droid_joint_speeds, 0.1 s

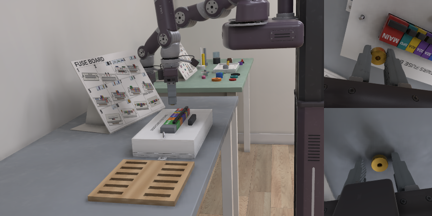R joints 20 108 -18 41 0 49 -18, 566 -376 18, 0 0 -100, -5 -100 0, 48. L joints -20 56 9 122 -1 -7 34, 337 85 108, 0 0 -100, -20 98 0, 25. Torso joints 855. Base. Camera -21 1541 427, 26 -94 -22, -97 -25 -6

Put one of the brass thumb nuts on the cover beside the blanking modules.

[0.00, 0.00, 0.00, 0.00, 0.00, 0.00, 0.00, 0.49, 0.38, -0.04, 0.06, 0.06, -0.39, -0.07, 0.69, 1.00, 0.000, 0.000, 0.000, 0.00]
